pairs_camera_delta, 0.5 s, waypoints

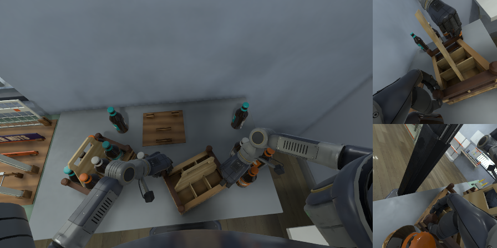R 174 223 730, 0 50 87, -75 57 -33, 19, tips 14 28 124, 24 63 126, 6 62 125, -10 41 57, -21 40 52. L -93 196 746, 0 50 87, -79 53 -30, 19, tips 15 -28 125, 25 -62 126, 6 -62 125, -10 -43 56, -22 -42 51. Base. Head -6 60. Camera 855, 0 -50 -87

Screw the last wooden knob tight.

R: position x=+0 y=+0 z=+0 rotation rx=+0.3 ry=+8.9 rz=+15.7 grip=-15 thumb thumb_x=+5 thumb_y=+21 thumb_z=-6 index index_x=-2 index_y=-12 index_z=-4 middle middle_x=+0 middle_y=-9 middle_z=-4 ring ring_x=-1 ring_y=+2 ring_z=-2 little little_x=+0 little_y=+1 little_z=-1 | L: position x=+0 y=+0 z=+0 rotation rx=+0.1 ry=+0.0 rz=+0.0 grip=-15 thumb thumb_x=+3 thumb_y=-11 thumb_z=-2 index index_x=-2 index_y=+10 index_z=-3 middle middle_x=+0 middle_y=+2 middle_z=-1 ring ring_x=+0 ring_y=+1 ring_z=+0 little little_x=+1 little_y=+1 little_z=+1 | base forward=+0 left=+0 turn_left=+0.0 | head pan=-0.1 tilt=+0.0
